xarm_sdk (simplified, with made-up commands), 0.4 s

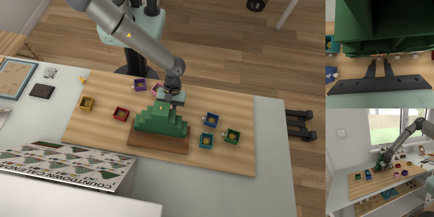R 495 339 48, 47 2 -88, 3 -100 0, 22. Base. Camera 855 366 819, -45 -7 -89, -18 98 2
arm.set_servo_cartesian([495.2, 339.1, 47.9, -179.7, -27.9, 1.6])
arm.set_gripper_position(169)
base.move(0.0, 0.0, 0.0)

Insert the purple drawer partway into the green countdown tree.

arm.set_servo_cartesian([481.1, 338.8, 61.3, -179.7, -27.9, 1.6])
base.move(0.0, 0.2, 0.0)
